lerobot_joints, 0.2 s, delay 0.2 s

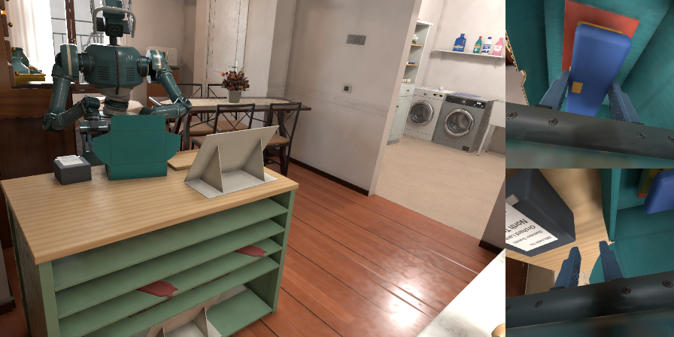R joints 22 16 -27 112 8 -92 31, 514 -153 127, 57 0 -82, 0 100 0, 28. L joints 55 15 -64 74 63 -84 -42, 507 18 71, -1 -24 -97, 100 -4 0, 55. Torso joints 453. Base. Camera 2098 -286 663, -81 47 -36, 47 88 10
{"right_j1.pos": 21.6, "right_j2.pos": 15.8, "right_j3.pos": -27.2, "right_j4.pos": 111.6, "right_j5.pos": 7.6, "right_j6.pos": -92.1, "right_j7.pos": 30.6, "right_grip.pos": 26, "left_j1.pos": 55.4, "left_j2.pos": 14.6, "left_j3.pos": -64.1, "left_j4.pos": 74.2, "left_j5.pos": 63.1, "left_j6.pos": -83.8, "left_j7.pos": -41.8, "left_grip.pos": 50, "t1.pos": 453.2, "forward.pos": 0.0, "left.pos": 0.0, "turn_left.pos": 0.0}

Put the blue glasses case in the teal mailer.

{"right_j1.pos": 21.2, "right_j2.pos": 19.2, "right_j3.pos": -25.7, "right_j4.pos": 112.7, "right_j5.pos": 14.5, "right_j6.pos": -88.4, "right_j7.pos": 24.0, "right_grip.pos": 32, "left_j1.pos": 53.5, "left_j2.pos": 13.8, "left_j3.pos": -64.9, "left_j4.pos": 71.4, "left_j5.pos": 61.8, "left_j6.pos": -80.8, "left_j7.pos": -43.4, "left_grip.pos": 63, "t1.pos": 453.3, "forward.pos": 0.1, "left.pos": 0.0, "turn_left.pos": 0.0}
